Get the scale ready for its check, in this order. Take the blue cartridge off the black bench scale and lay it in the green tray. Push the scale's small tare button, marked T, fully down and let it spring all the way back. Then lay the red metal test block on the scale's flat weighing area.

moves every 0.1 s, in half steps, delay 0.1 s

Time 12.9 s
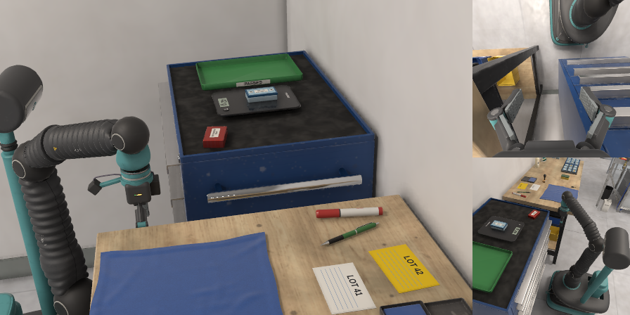C527 R438693545500600500487500599096e365671597

hold
R500496500
R500484500e500484500
R500468500e500466500
R500456500e500456500
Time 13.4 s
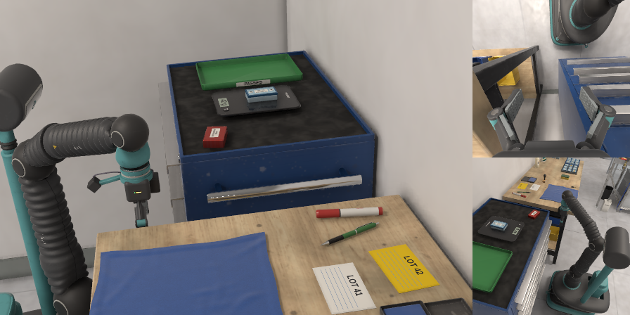C527 R438689545500600500487500599096e365668597

R500448500e503456497
R500448500e503456497
R500454500e501456499
R500458500e500456500
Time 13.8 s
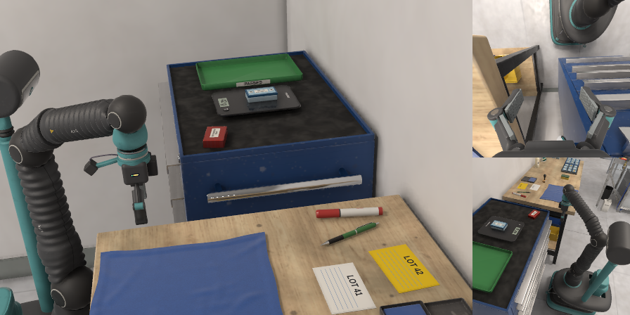C527 R438679545500600500487500599096e366659596

R500458500e500456500
R500456500e500456500
R500456500e500456500
R500460500e499456501
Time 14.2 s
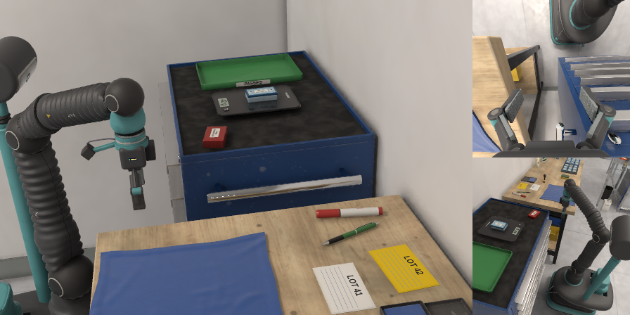C527 R438669545500600500487500599096e366649596

R500470500e496458504
R500484500e497474503
hold
hold
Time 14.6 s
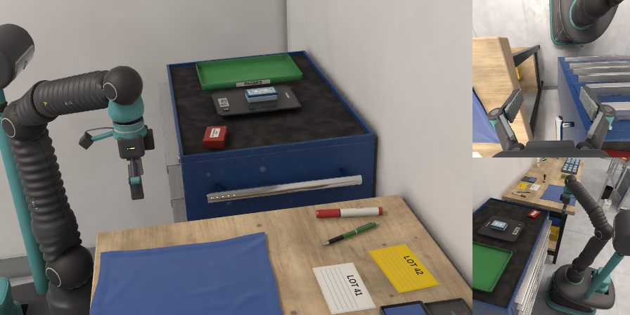C527 R438666545500600500487500599096e365643597

hold
hold
R501482501499486496500
R503464503496470493500
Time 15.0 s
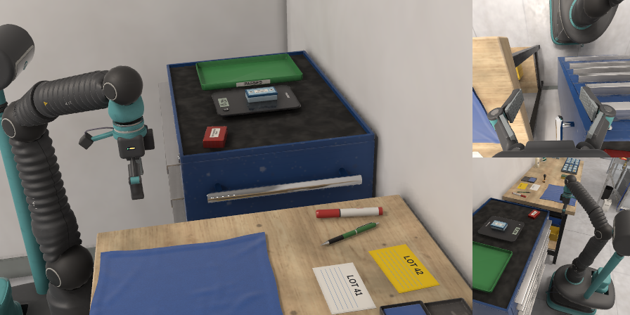C527 R438664545501600500483501599096e365644597

R504458504493464490500
R507460507493464490500
R507460510494466492500
R508462511493466493500
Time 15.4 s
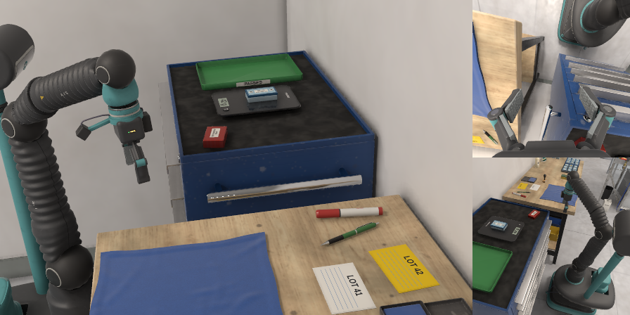C527 R440655547509600496458507591096e365644597

R510464513493464493500
R510464516493464493500
R511466517493466493500
R513468518492466492500
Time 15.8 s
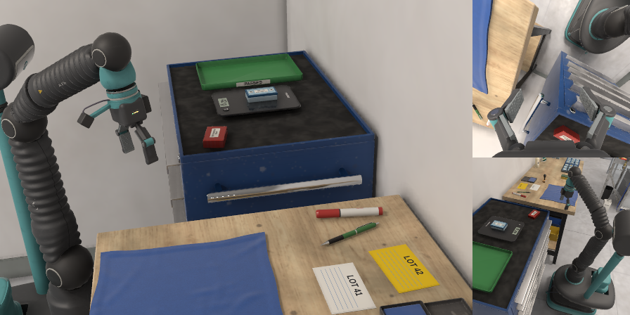C527 R442648550515599494437514576096e365644596

R514470520492466492500
R514470523493464493500
R516472524493464493500
R516474524492466492500
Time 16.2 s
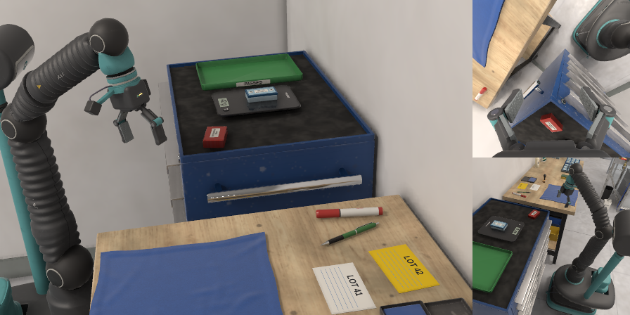C527 R445641555522597493421522557096e365644595

R517476525490466493500
R520476528492466494500
R521478530492466494500
R520478531490466493500
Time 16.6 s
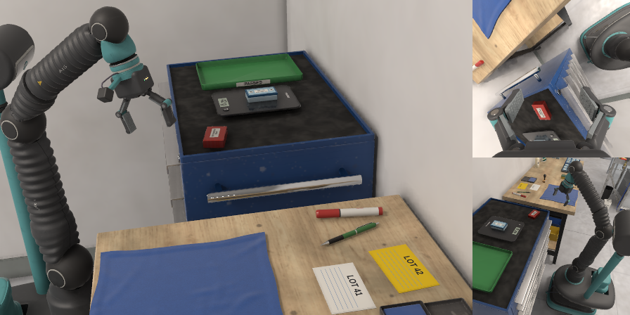C527 R449636561528596493410529533096e365644594

R520478534489466494500
R521480535489466494500
R524482535490466493500
R523482537490466493500
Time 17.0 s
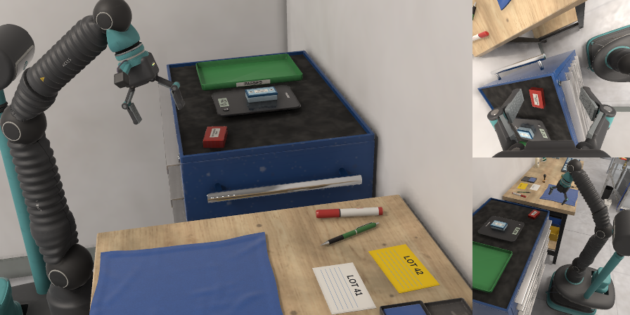C527 R453632568535594493407535507096e366643592

R524484538489468494500
R524486541489468494500
R524488541489466494500
R525490542489466494500
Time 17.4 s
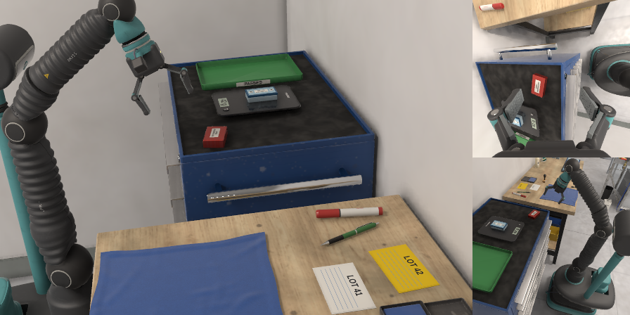C527 R458629577540591494409538481096e367643591

R527490544489468494500
R525490545489468494500
R525490545487468496500
R527492547487468496500
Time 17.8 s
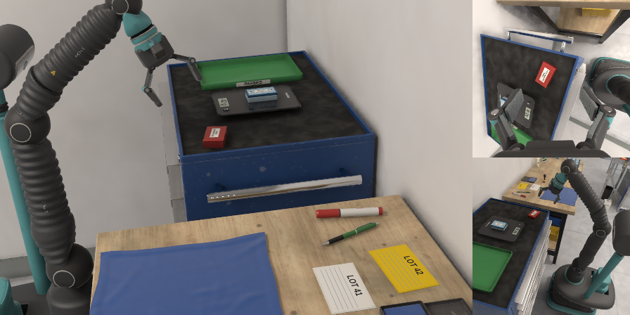C527 R463627587544589495418538457096e370643590

R530494550486468494500
R530496550487466493500
R530496550487468496500
R527496547487470496500
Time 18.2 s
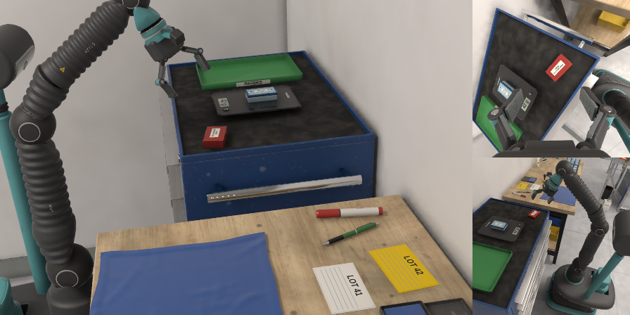C527 R469626597549587497432535435096e374643589

R518498530492480497500
hold
R500500500
R500500500
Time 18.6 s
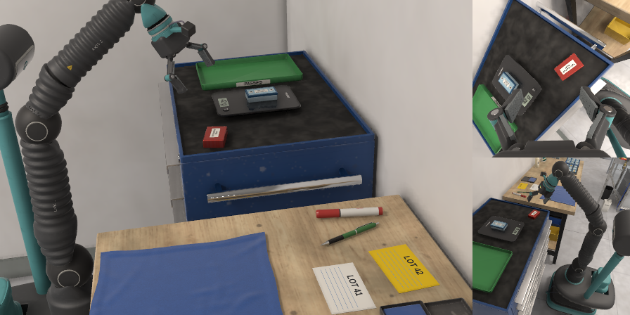C527 R472626601550587498439533428096e375643590

R501500504500498500500
R513500521496488499500
R525500542490476496500
R533502555486470494500
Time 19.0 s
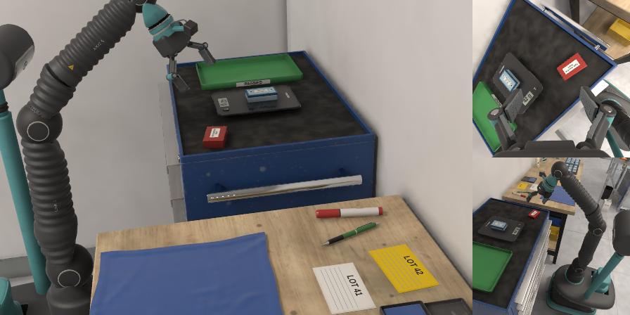C527 R474626606551586499446532422096e377643590

R531502557484468496500
R531502554484468496500
R533504555484468496500
R531504557486470494500
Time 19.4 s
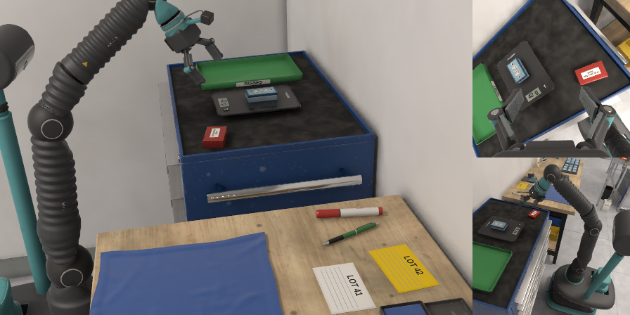C527 R481626617554584501466523409096e384643593

R531504557486470494500
R531504557486468497500
R534506557486468497500
R534508557484470496500
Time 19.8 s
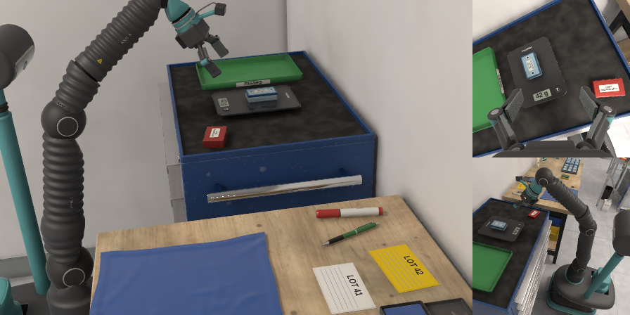C527 R487627630555583505489513402096e391644597

R531508557484470496500
R533510558484470496500
R533510555486472497500
R521508535492482497500
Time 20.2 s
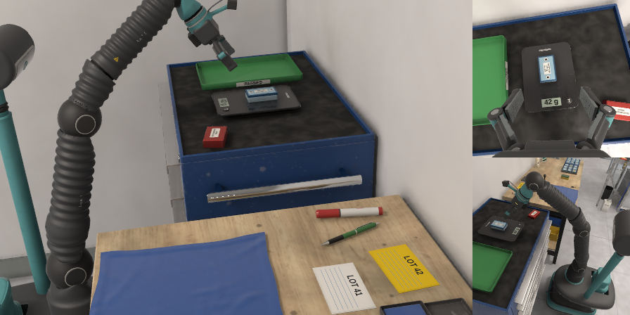C527 R494629642556582507510501401096e399647603

R507504513
hold
hold
R504504499501500501496
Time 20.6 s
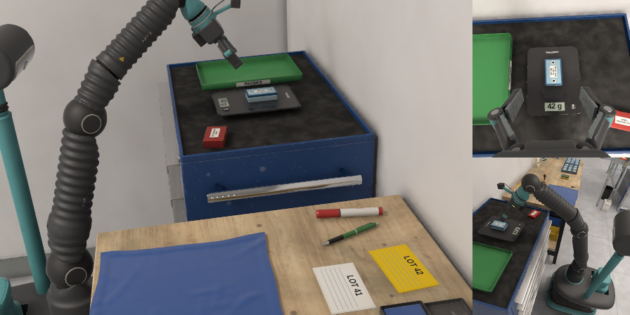C527 R495630643557582508513500401096e400647604

R510510499500500500491
R516522499500500500500
R518530499500500500487
R527536499
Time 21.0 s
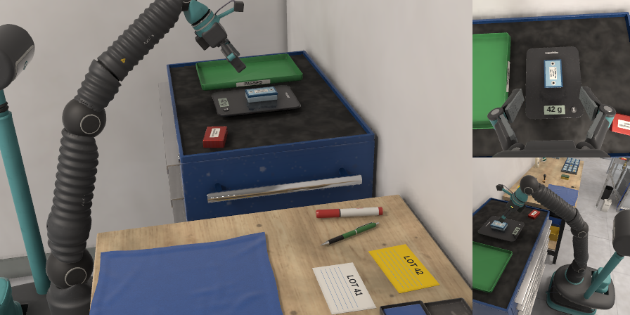C527 R498634643556582508513500401087e399646603

R530540499500500500492
R530544499
R528544500
R527542501
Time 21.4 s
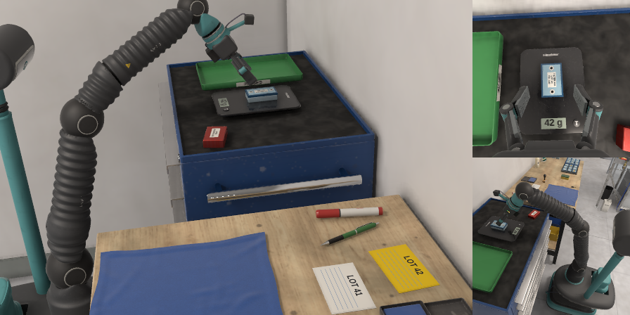C527 R504643643556582508513500401079e398646601

R524540501
R520534500
R517528500500500500497
R511520500
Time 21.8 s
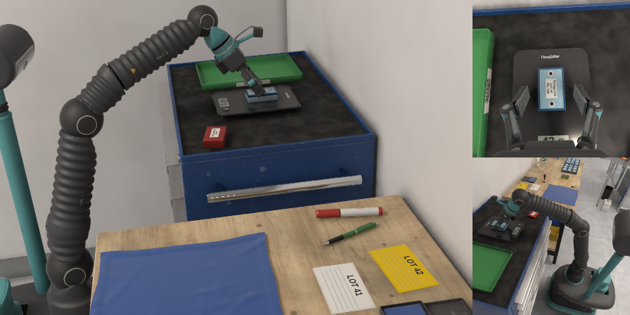C527 R509650644556582508513500401079e398646601

R507514501
R503506500
hold
hold
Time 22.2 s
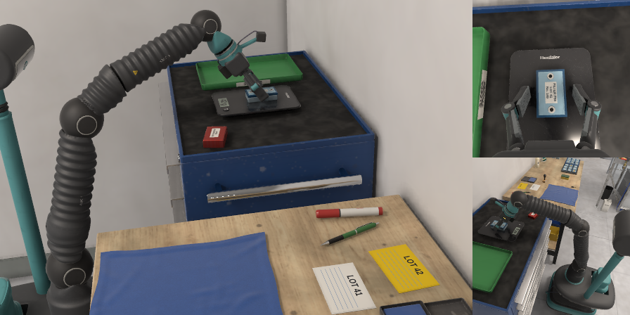C527 R510652644556582508513500401076e398646601

hold
hold
hold
R500500500500500500468
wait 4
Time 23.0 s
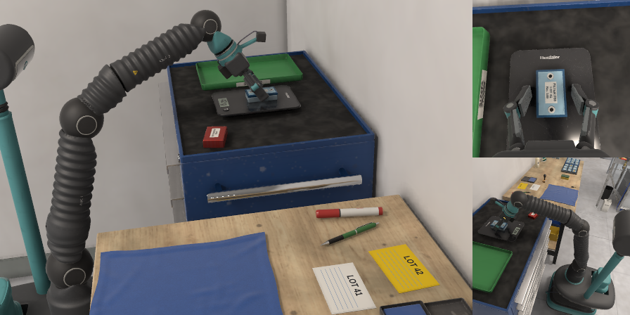C527 R510652644556582508513500401057e398646601

hold
hold
R500500500500500500494
hold
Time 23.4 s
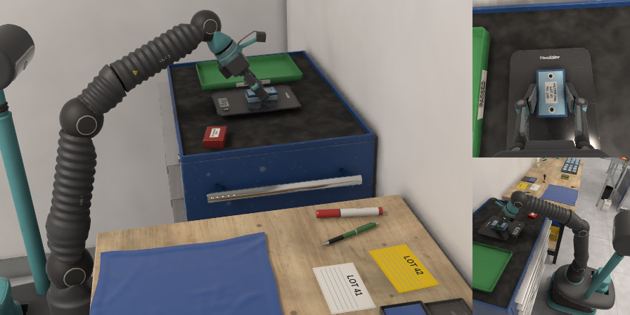C527 R510652644556582508513500401049e398646601

hold
hold
hold
hold
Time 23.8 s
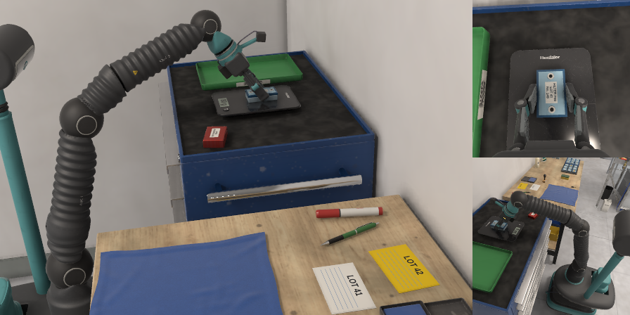C527 R510652644556582508513500401049e398646601

R500496500
R499492501
R497486500
R496482501
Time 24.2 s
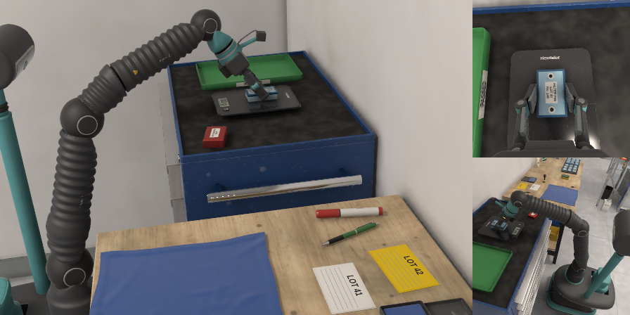C527 R509651644556582508513500401049e399646601

R496478504
R496476510
R494476514
R493476521500498500500
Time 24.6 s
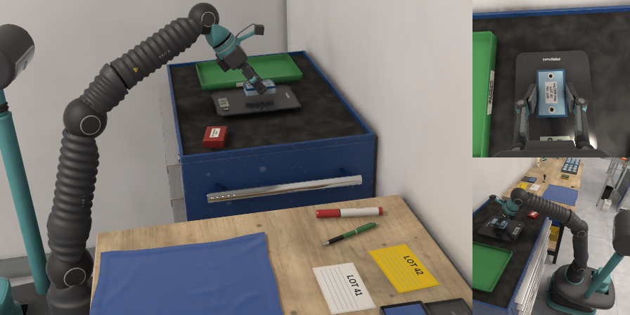C527 R508647645556582508513500401049e401647603

R489476528500496500500
R486480537500494500500
R484484544500492500500
R482486552500490500500
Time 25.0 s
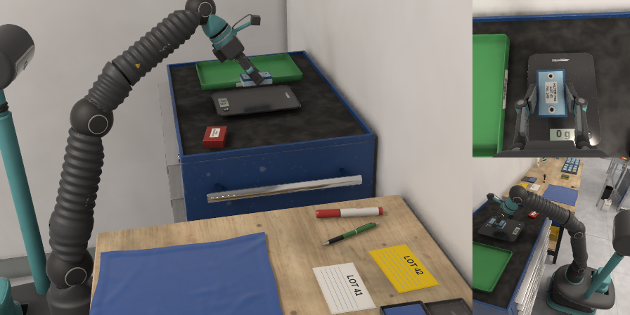C527 R506642652556582509516500401049e404649607

R480490559500488500500
R479494564500488500500
R477498568500486500500
R476504572501484501500
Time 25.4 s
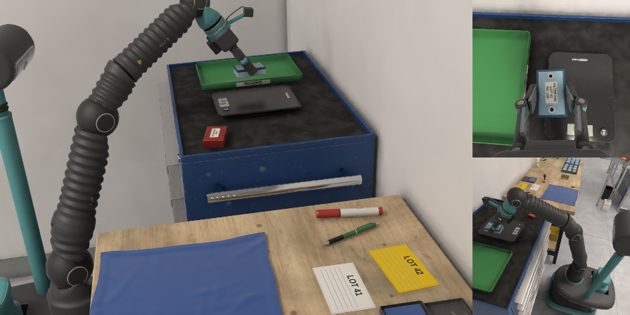C527 R501640665555582514524500403049e406650612

R476504575503484500500
R475506574501484499500
R476510572500486500500
R479512566500486500500
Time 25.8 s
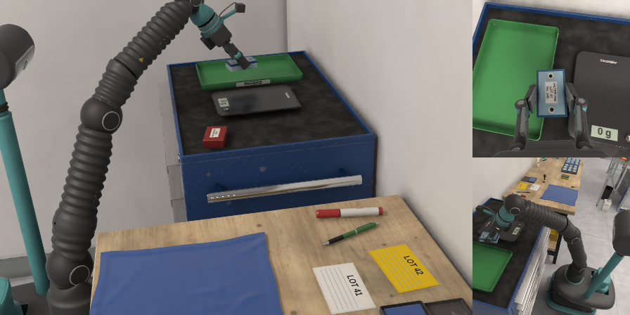C527 R496642680553582520535500406049e407652618

R482516561501488501500
R483518554501492501500
R486522545500494500500
R487524538
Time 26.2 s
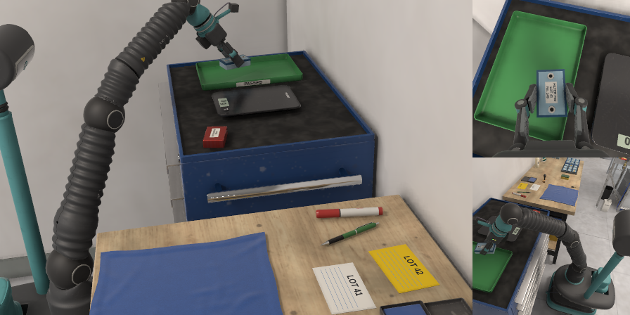C527 R492644692551582524542500409049e407653622

R490524530
R493526524
R496526516
R496526510
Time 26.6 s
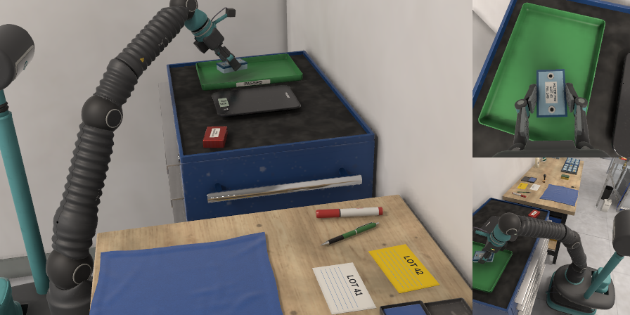C527 R490651699551582524543500410049e405653623

R497520506
R500518503
R500514500
R500508500
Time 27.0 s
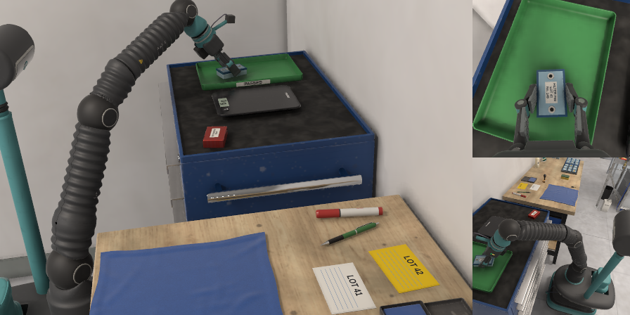C527 R489655700551582524543500410049e403652621

R500502500
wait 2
R499502499
R499504499500498500525
hold
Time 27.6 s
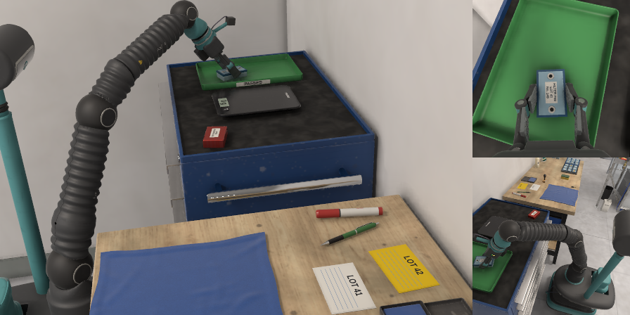C527 R489656700551582525543500410049e402651621

R500504500500500500500
R501504501
hold
hold
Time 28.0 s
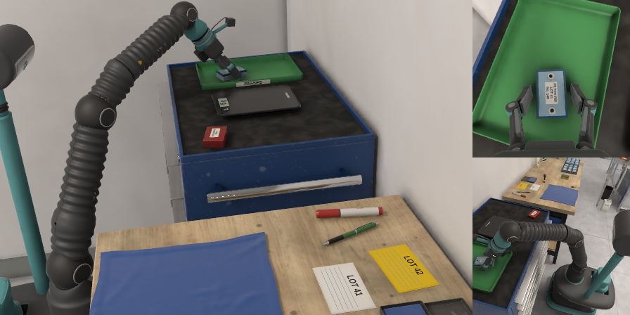C527 R489656700551582525543500410074e402651621

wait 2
R499496499
R499494499
R499488499
R497484497
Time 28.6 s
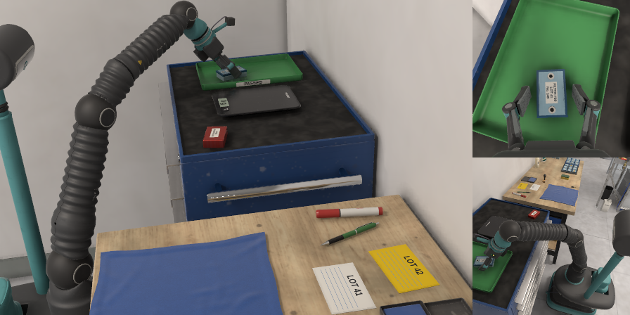C527 R489656700551582525543500410074e403652621

R496480496
R494478494
R494476492
R494472489
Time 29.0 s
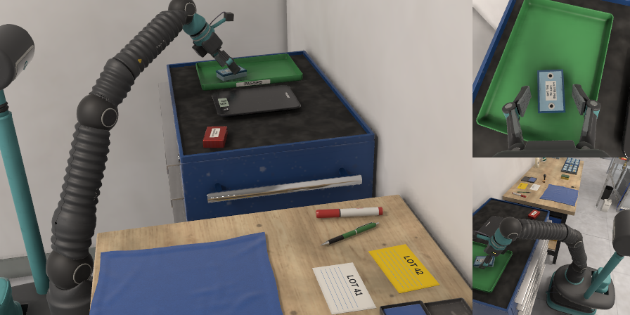C527 R488651699551582525543500410074e403652622

R494472486
R494474480500502500500
R493474470499506501500
R493476462500510503487
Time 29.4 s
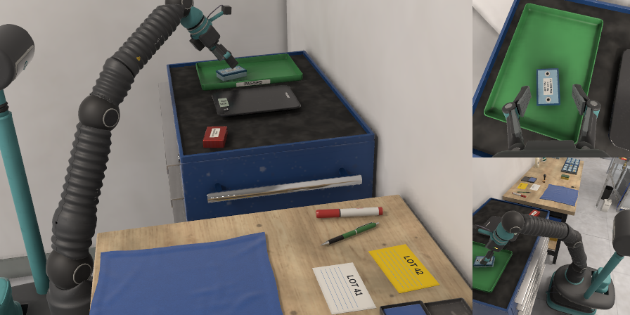C527 R487646696551582524542500409074e404652622

R496478453500516503500
R497480443499520504476
R494482435497526506500
R494484426497530506464
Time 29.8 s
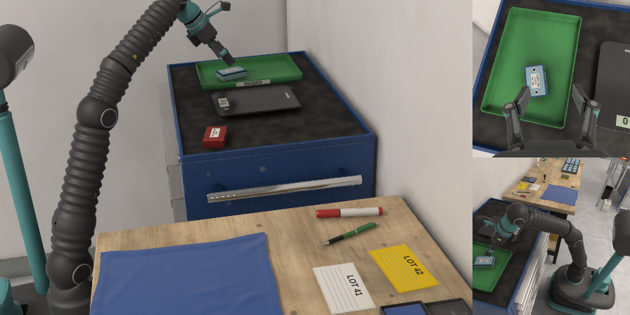C527 R486641685552584518531501405074e403651619

R496488417497534506500
R497492409499536507471
R499494405500536508500
R500498407499536510486
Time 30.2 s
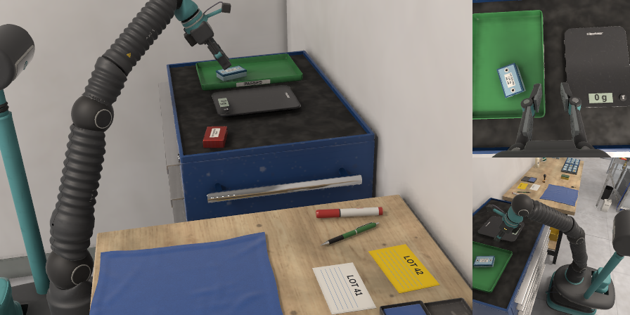C527 R485639667550586504507501400026e401649613

R500500407499536507500
R500502409499536507488
R500504415500532506500
R503510424500528506493
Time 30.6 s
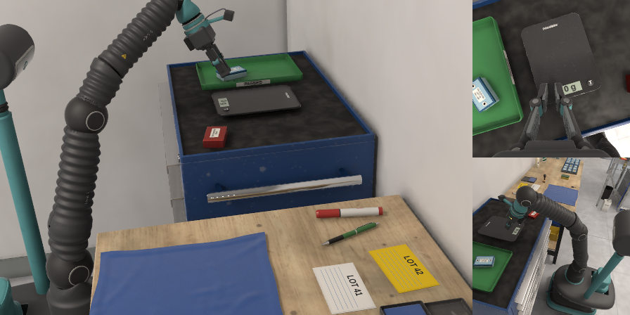C527 R486639648545589492481501402002e399647607

R501510431500524506500
R501514439500520506500
R501516451500514503500
R500516460501510501500
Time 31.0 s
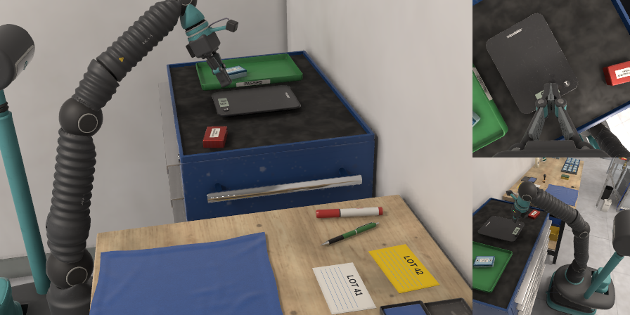C527 R486642633540591486465501406000e396646602

R501520470
R501520476499502501500
R501518484
R501518490
